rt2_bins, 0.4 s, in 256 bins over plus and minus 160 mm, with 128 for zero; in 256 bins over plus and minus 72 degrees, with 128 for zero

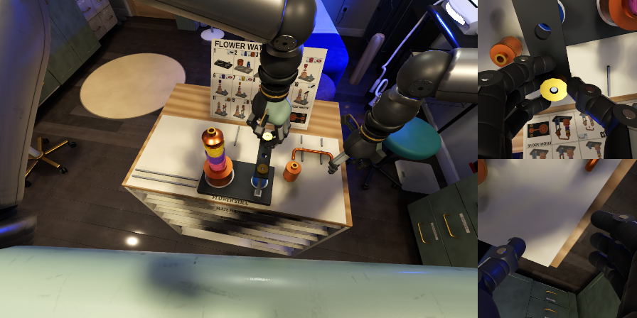R 445 -302 992, -1 0 -100, 42 -91 -1, 64, tips 0 -41 145, 23 40 146, 0 40 147, -23 40 147. L 475 -58 1081, 0 0 -100, 42 91 0, 21, tips 0 17 144, 23 -11 145, 0 -22 147, -23 -13 145. Base. Head 3 58. Camera 125 1 1516, 53 3 -85, 5 -100 0

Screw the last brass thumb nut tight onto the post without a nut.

0 128 128 128 128 128 128 125 128 128 128 128 128 128 128 128 128 128 128 128 131 128 128 128 128 42 243 128 127 127 128 128 128 128 129 128 128 128 128 128 128 128 128 128
